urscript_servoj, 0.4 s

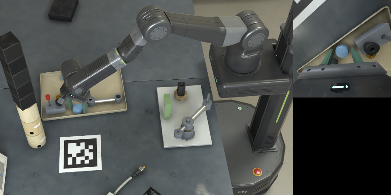R joints -14 75 42 0 63 -48, 757 113 779, 0 0 -100, 88 -47 0, 56. Torso joints 472. Base. Camera 616 1306 2353, -7 -61 -79, -99 10 1
servoj([-0.2527, 1.3119, 0.7260, 0.0011, 1.1048, -0.8320])
rq_move(125)
set_torso([0.472])
set_base([0.000, 0.000, 0.0000])

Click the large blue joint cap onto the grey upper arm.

servoj([-0.2540, 1.3094, 0.7333, -0.0004, 1.0942, -0.8299])
rq_move(218)
set_base([0.000, 0.000, 0.0002])
